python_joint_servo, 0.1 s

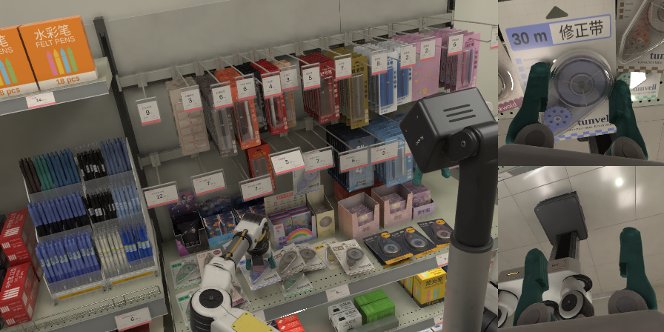R joints 79 36 99 77 143 -106 -170, 418 -292 355, 0 0 -100, 0 -100 0, 72. L joints 47 78 89 87 94 -74 -158, 588 161 92, 30 -8 -95, -31 -95 -2, 58. Torso joints 666. Camera -460 372 963, 88 -18 -45, -27 -95 -13
right.servo_j([1.379, 0.624, 1.722, 1.341, 2.497, -1.845, -2.964])
right.gripper.move(0.072)
left.servo_j([0.822, 1.367, 1.559, 1.512, 1.640, -1.288, -2.755])
left.gripper.move(0.058)
torso.move(0.666)

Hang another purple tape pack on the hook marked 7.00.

right.servo_j([1.383, 0.624, 1.725, 1.343, 2.498, -1.845, -2.964])
left.servo_j([0.828, 1.356, 1.562, 1.553, 1.611, -1.255, -2.713])
left.gripper.move(0.040)
